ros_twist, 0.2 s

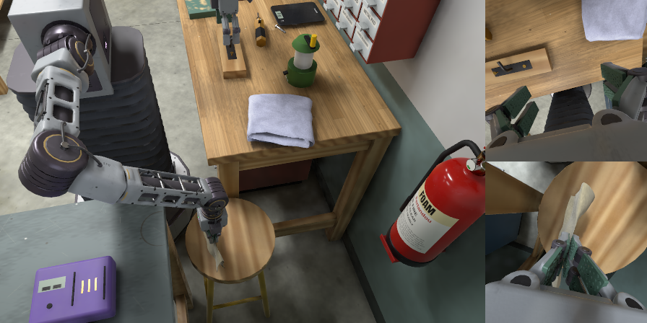R 347 -584 745, -6 -1 -100, 99 10 -6, 3. L 499 -89 1140, 0 0 -100, 0 -100 0, 112. Camera 329 -1107 1798, 13 60 -79, 98 -21 1

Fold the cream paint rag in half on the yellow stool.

right_twist: {linear: {x: 0.089, y: 0.006, z: -0.068}, angular: {x: -0.07, y: 0.37, z: 0.00}}
right_gripper: {position: 0.004}
left_twist: {linear: {x: 0.000, y: 0.000, z: 0.000}, angular: {x: 0.00, y: 0.00, z: 0.00}}
left_gripper: {position: 0.112}
